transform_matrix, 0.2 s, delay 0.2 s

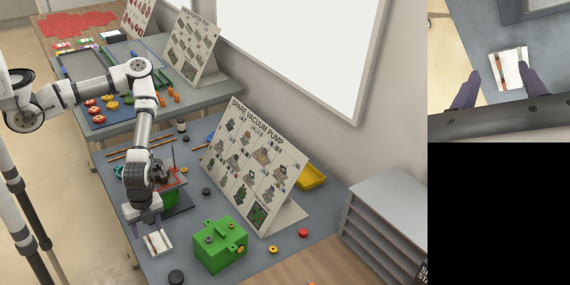R 460 -327 55, 0 0 -100, 100 -1 0, 60. Base. Camera 300 -1105 953, 37 71 -60, 88 -48 -3
matrix: 0.007 1.000 -0.003 0.460 1.000 -0.007 0.000 -0.327 0.000 -0.003 -1.000 0.055; gripper: 0.060
base: 0.000 0.000 0.000

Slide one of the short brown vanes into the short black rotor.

matrix: 0.007 1.000 0.004 0.461 1.000 -0.007 0.004 -0.326 0.004 0.004 -1.000 0.034; gripper: 0.020
